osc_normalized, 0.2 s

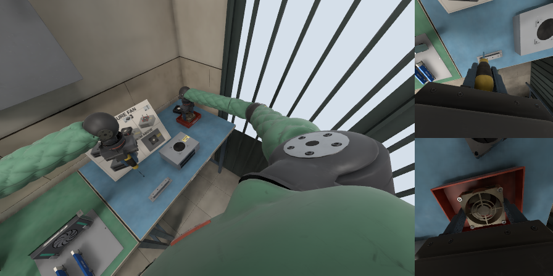R 876 -451 33, 0 0 -100, 29 -96 0, 79. L 557 18 260, 0 -1 -100, -22 -97 1, 29. Base. Head -38 50. Camera 127 -51 773, 50 -40 -77, -62 -79 0

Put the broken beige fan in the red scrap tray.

[-0.002, 0.001, -0.024, 0.000, 0.000, 0.000, -0.26, 0.000, 0.000, 0.000, 0.000, 0.000, 0.000, 1.00, 0.000, 0.000, 0.000, 0.000, 0.000]
